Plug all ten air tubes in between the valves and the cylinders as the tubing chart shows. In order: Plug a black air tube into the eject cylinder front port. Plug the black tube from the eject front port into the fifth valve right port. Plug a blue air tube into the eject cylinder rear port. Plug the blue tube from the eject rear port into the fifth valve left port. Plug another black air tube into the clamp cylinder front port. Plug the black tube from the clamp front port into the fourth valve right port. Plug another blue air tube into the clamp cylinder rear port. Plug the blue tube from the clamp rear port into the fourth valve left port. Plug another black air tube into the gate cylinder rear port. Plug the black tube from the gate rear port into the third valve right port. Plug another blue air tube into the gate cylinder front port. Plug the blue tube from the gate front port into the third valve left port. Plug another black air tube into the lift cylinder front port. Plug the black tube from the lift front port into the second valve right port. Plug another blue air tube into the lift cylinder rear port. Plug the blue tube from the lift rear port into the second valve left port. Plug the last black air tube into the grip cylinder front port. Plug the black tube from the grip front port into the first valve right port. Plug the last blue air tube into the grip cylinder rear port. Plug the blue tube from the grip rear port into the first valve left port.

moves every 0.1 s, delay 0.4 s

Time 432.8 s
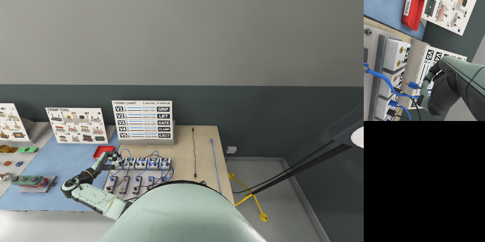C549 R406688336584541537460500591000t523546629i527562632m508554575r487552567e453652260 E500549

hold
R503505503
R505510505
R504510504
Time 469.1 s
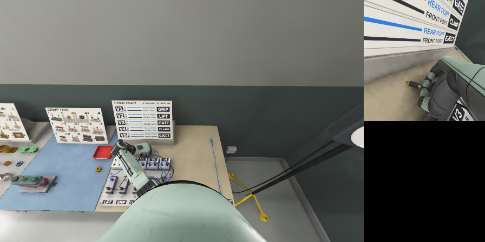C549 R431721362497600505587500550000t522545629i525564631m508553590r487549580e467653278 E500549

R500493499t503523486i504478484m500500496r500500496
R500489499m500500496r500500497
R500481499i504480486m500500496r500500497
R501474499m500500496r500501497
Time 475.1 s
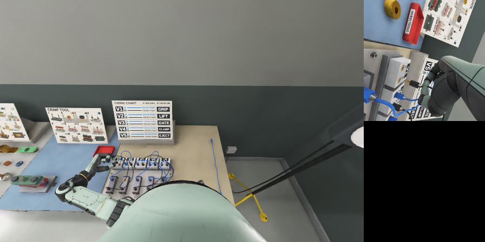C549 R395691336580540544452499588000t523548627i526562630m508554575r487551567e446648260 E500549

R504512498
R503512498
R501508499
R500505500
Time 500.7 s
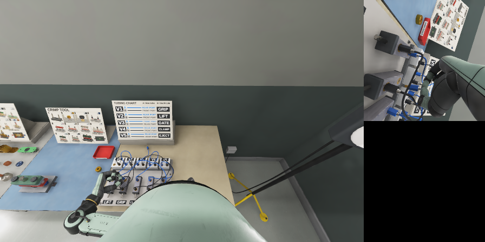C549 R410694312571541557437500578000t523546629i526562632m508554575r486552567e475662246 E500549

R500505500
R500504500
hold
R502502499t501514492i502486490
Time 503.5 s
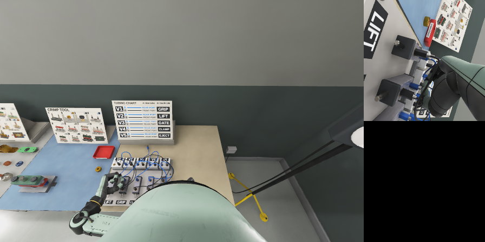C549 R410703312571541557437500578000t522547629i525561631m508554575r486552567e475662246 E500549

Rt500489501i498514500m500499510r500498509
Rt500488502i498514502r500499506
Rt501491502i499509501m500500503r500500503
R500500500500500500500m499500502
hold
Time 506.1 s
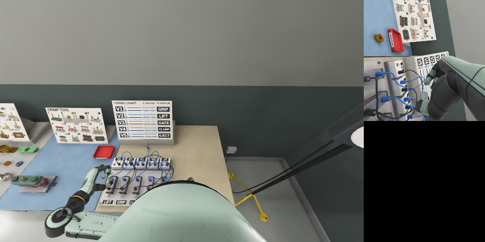C549 R404676308548575546457474587009t522536629i523577631m507552589r487548580e475662246 E500549

R511486514499509515500
R512488516499510514500
R512492518499511513500
R513496520499513513500
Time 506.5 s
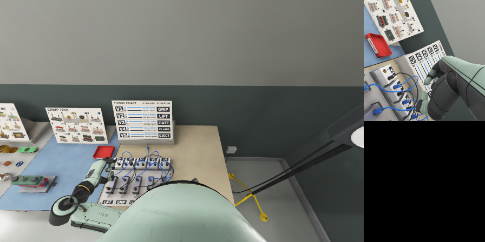C549 R408669314534586539477467592009t522536629i523577631m507552589r487548580e477663248 E500549

R515499522499514512500
R516500524499514511500
R516501524499514511500
R516501524499514511500
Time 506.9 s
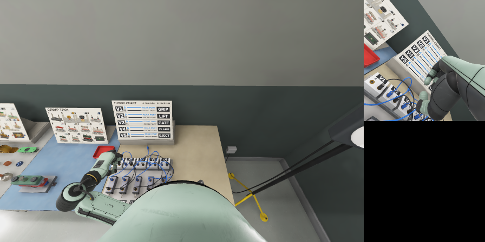C549 R413665321520592533500467594009t522536629i523577631m507552589r487548580e478663250 E500549

R516501524499514510500
R516501524500514510500
R515503525500515510500
R514507525499515510500
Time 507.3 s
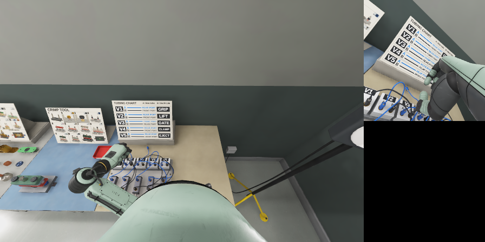C549 R419666332509596527526471592009t522536629i523577631m507552589r487548580e478663254 E500549

R514512524498515509500
R513518524497516507500
R511522524496517505500
R509527522495517504500
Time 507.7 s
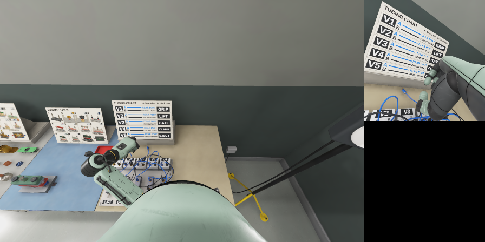C549 R426667343499597525550479584009t522536629i523577631m507552589r487548580e477662258 E500549

R507530520494516504500
R508532518494516503500
R508533516493516502500
R506533514493515500500
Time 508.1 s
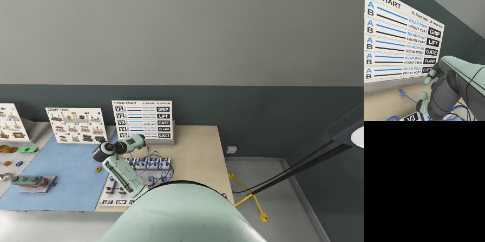C549 R431676353495598520572489569009t522536629i523577631m507552589r487548580e475660265 E500549

R505532513494514499500
R505533510495510499500
R505534506497506499500
R504531503499503500500
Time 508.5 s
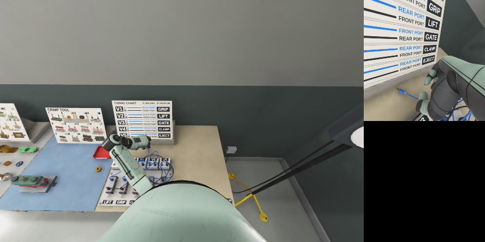C549 R434691361495599511587499550009t522536629i523577631m507552589r487548580e471656273 E500549

R503527501500501500500
R502519500500500500500
R501511500
R500505500
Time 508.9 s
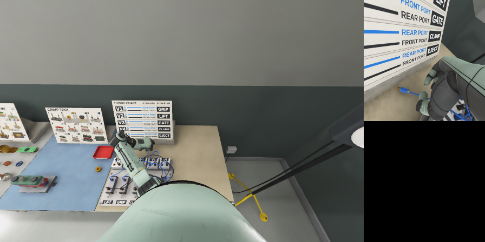C549 R437706364498600505593500537009t522536629i523577631m507552589r487548580e468653280 E500549

hold
hold
hold
R499504502
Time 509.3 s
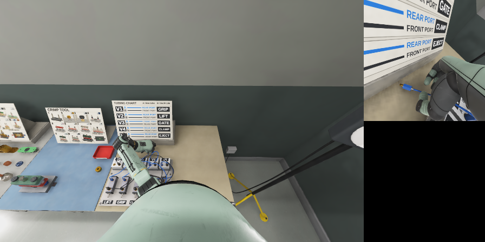C549 R438714364498600505593500537009t522536629i523577631m507552589r487548580e468652281 E500549

R499508505500499500500
R499510505
R499511504500499500500
R500510502
R500509500
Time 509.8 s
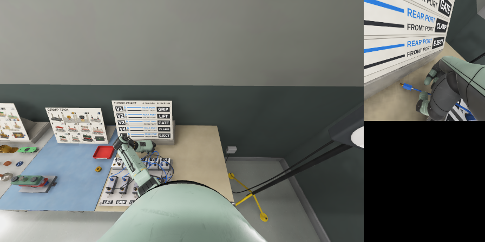C549 R437715365498600505593500537009t522536629i523577631m507552589r487548580e468652281 E500549

R500507500
R500504501
R500502500
hold
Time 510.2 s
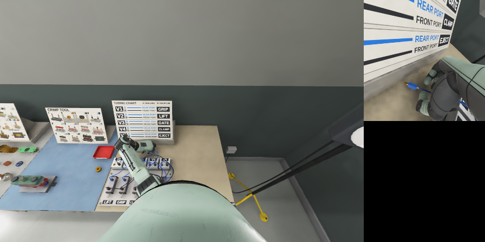C549 R437719366498600505592500538009t522536629i523577631m507552589r487548580e467651283 E500549

R500500500
hold
R500500500i500498500
R499500499t500504500i501495500
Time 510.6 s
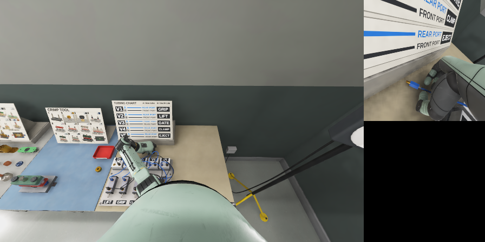C549 R437722366498600505592500538009t522536629i523577631m507552589r487548580e466651283 E500549

R498501498i501495500
Ri500495500
Rt500502500i500495500
Ri500495500
Rt500502500i501494500
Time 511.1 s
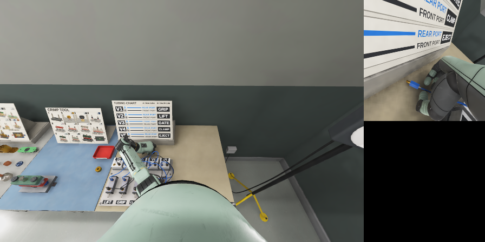C549 R437722366498600505592500538008t522537629i524575631m507552589r487548580e466651283 E500549

Rt500503500i501494499
Rt500504500i501494499
Rt500504500i500495499
Rt500504500i500495499
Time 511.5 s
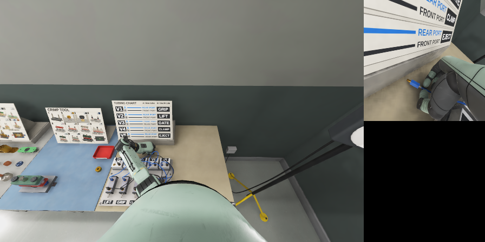C549 R436722366498600505592500538001t522541629i524569631m507552589r487548580e466651283 E500549

Rt500505500
Ri501496498
Rt502509495i502491494m500500499r500500498
R500498499t503517490i504483489m501500496r500500496
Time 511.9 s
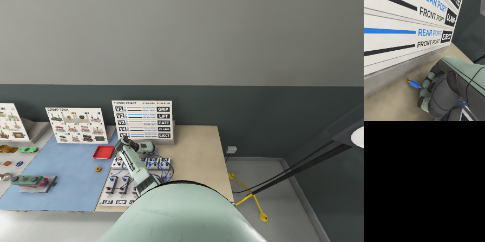C549 R436722366498600505592500538000t522544629i525564631m507552589r487548580e466651283 E500549

R500497498t504523485i505478483
R499494496i505480485m500500496r500500496
R499490494m500500496r500500497
R498482492t503518489i504483488m500500496r500500497
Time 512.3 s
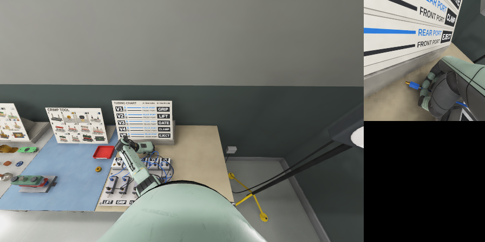C549 R436722366498600505592500538000t522546629i525563631m508552589r487548580e466651283 E500549

R498476490t502514492i503487491m500500496r500501497
R498472492t501511495i502490494m500500496r500501497
R499471495t502513493i503488492m500500496r500501497
R499477497t502516491i503485490m500500497r500501497
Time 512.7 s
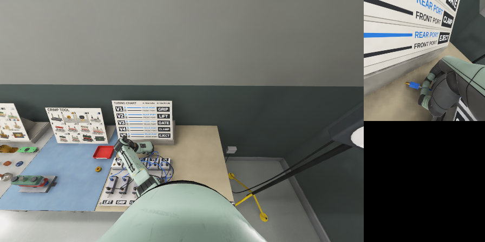C549 R436719364498600505592500538000t522548628i526560629m508552584r487549575e467652281 E500549

R500486499t503518489i504483488m500501498r500501497
R500493500m500501498
Rt503514492i503487491m500501498r500501498
Rt502510495i502490494m500501498r500501498
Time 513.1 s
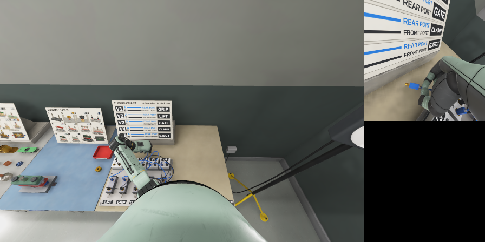C549 R435707361497600505592500538000t522548628i526560630m508552578r487550571e468653279 E500549

Rm500501499r500501499
Rm500501500
R500497500501498500500
R500492499502496501500m500500501
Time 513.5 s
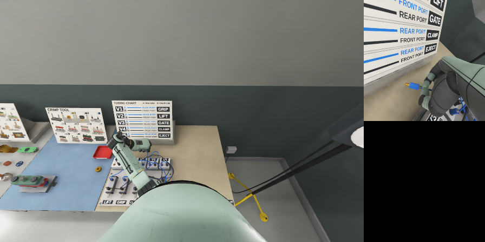C549 R435703361498600505592500538000t522548628i526560630m508553576r487551568e468653279 E500549

R498484497504493501500
R496476496506489501500
R496470495507487500500t502512494i502489493
R496466495508485499500t502514492i502487491
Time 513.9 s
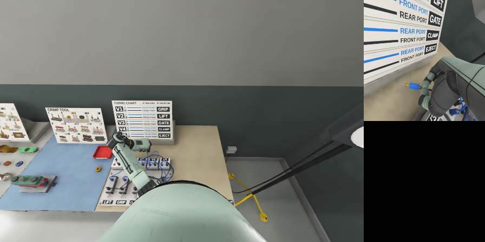C549 R435703361498600505592500539000t522548629i526560630m508554575r486552567e468654278 E500549

R495465493507484498500t503516491i503485490
R494467491507484496500t503518489i504483488
R491472488506484494500t504520487i504481486
R488477484505484493500t504522486i505480485
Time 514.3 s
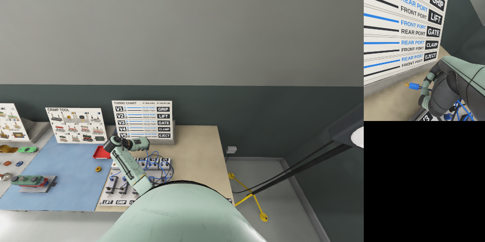C549 R433693359495599513585497553000t522548629i526560630m508554576r486552567e471657273 E500549

R486481481504484493500
R485485478503484492500
R485486477503484491500
R485486478503484491500
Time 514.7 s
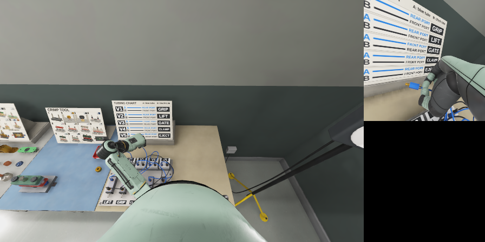C549 R430678356496598522569487571000t522548628i526560630m508554576r486552567e474660266 E500549

R484487479503484491500
R483488479503485491500
R481491482503486490500
R479494486503487488500t504520488i505481487
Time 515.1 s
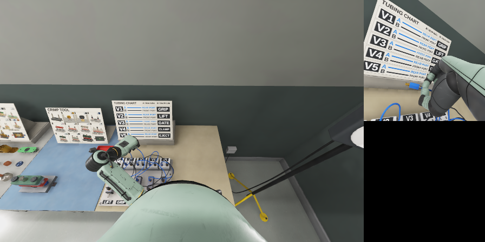C549 R424670347503596527547475585000t522548628i526560630m508554576r486552567e476661260 E500549

R476498491502489487500i504482487
R474501494501490486500t503516491i503485490m500500499r500501499
R474503496500490485500t502512494i502489493m500501498
R474503496500490485500t502510495i502490494m500500499
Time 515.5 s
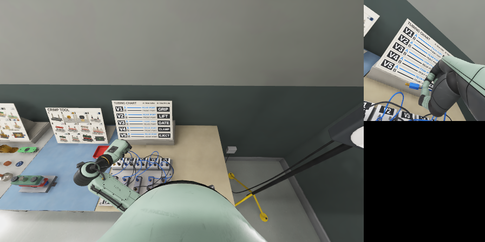C549 R417665338510594533521465591000t522548628i526560630m508554576r486552567e476662255 E500549

R475502496501490485500
R476503496501491485500m500499501r500499501
R478506497500492485500
R481509499499493484500m500500501
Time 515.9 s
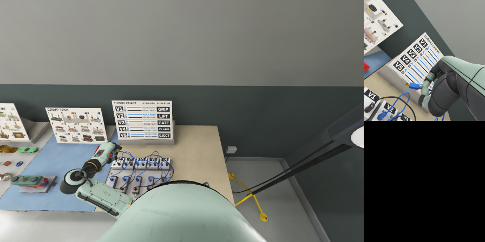C549 R407665335525589538498462592000t522548628i526560630m508554575r486552566e470660255 E500549

R486512500499493483500t502512494i502489493
R489514502499494483500t502513493i503488492
R491516503499495484500
R491516503499495484500t502512494
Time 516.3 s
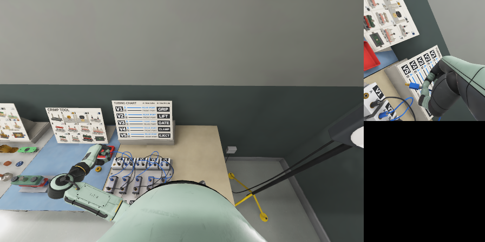C549 R396666334540581543476464590000t522548629i525560630m508554575r487552567e461657256 E500549

R491516502499495483500t503514492i503487491
R492515502498495483500t503516490i504485489
R492515503498496484500t503518489i504483488
R493516503498496485500t504520488i505481486
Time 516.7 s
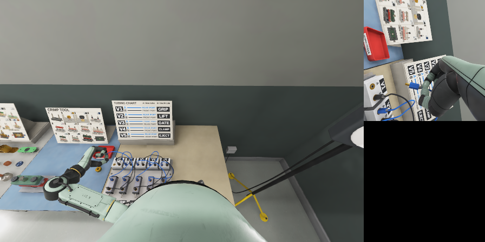C549 R392672335557568546460474588000t522548629i525560630m508554575r486552567e455654257 E500549

R494517502498496487500t503518489i504483488
R496519501498497490500t504520488i505481486
R498520500499498494500t504522486i505480484
R499518500
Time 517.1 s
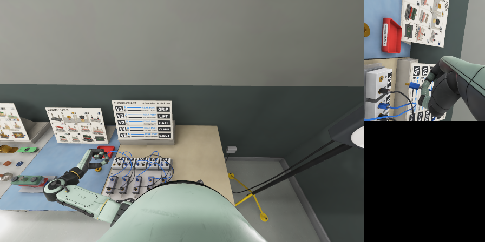C549 R388678336570552549449489585000t522548628i525560630m508554575r486552567e448650258 E500549

R500514500499500500500t504521487i505481485
R500509500t503519488i504482487
R500504500t503515492i503486491m500500499r500501499
Rt502511494i502489493
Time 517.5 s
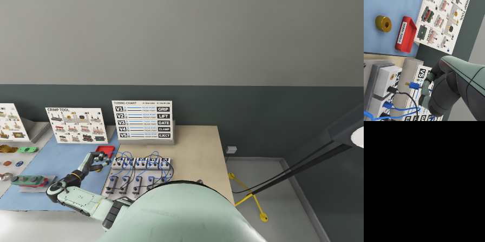C549 R387686337576541551445499583000t522548628i525560630m508554575r486552567e443646260 E500549

Rt502510495i502490494
hold
Rm500500501r500499501
hold
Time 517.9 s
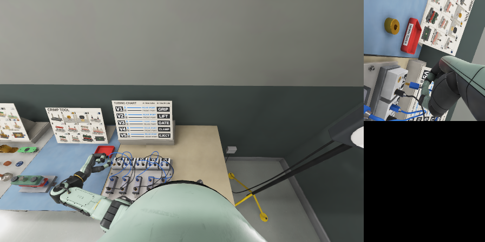C549 R386691337576541550445500583000t522548628i526560630m508554575r486552567e442645260 E500549

hold
R500504503
R500508505
R500508505
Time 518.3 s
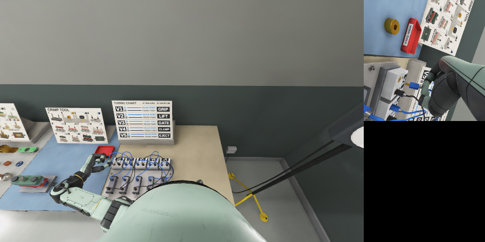C549 R386691337576541550445500583000t522548629i526560630m508554575r486552566e442646260 E500549

R500508505
R500507503
R500506500
R500505500
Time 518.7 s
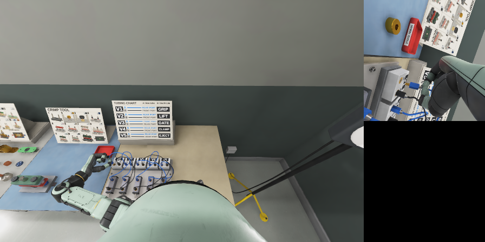C549 R386692338576541550445500583000t522548629i526560630m508554575r486552567e441645261 E500549

R500505500
R500503500
R500502499
R501502498
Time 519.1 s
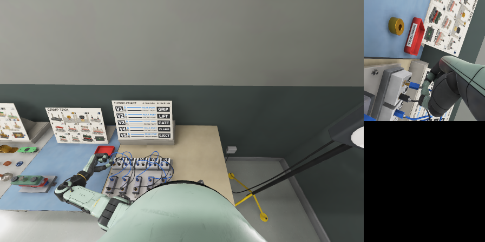C549 R386696339576541550445500583000t522548629i526560630m508554575r486552567e440644261 E500549

R501502497t502513493i502488492
R502502497t503515491i503486490
R502502497t503517490i503484488
Ri503484489m500500501r500500501
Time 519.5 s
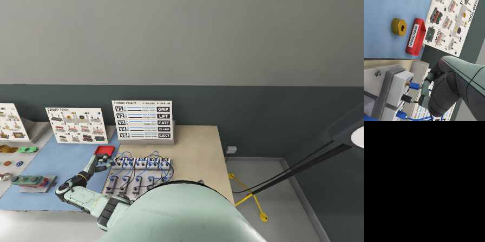C549 R386697339576541550445500583000t522548629i526560630m508554575r486552567e440643262 E500549

hold
Ri503483488m500500502
Rt503518489i504483488r500500501
Rt503519489
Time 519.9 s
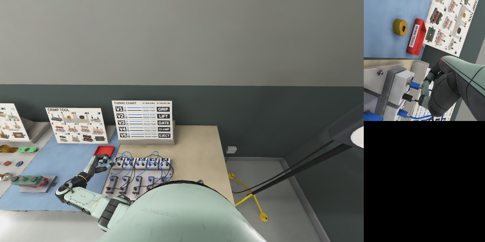C549 R387697338576542550445500583000t522548628i526560630m508554575r486552567e440644261 E500549

R502503500t503517490i503484489
R503504500m500499500
R503506501t504518489i504483488
R502508501t503516491i503485490r500499501
R502509500t503513493i503487492m500500501
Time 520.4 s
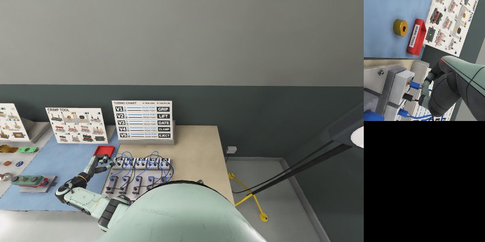C549 R387697338576542550445500583000t522548628i525560630m508554577r486552569e440644261 E500549

R502509500m500500502r500499502
R502509500t503514492i503487491
Ri503486491
R502505500i503487491
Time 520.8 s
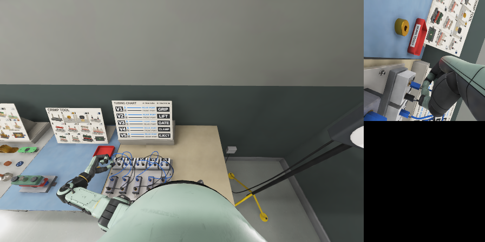C548 R387698338576542551445499583000t521548628i525560630m508553577r486551569e440644261 E500549

Ri503487492
Rt502511495i502490494m500500501
R502506500t502508496i502492495m500500502r500500501
R502507500t501505498i501495497m500500503r500499502
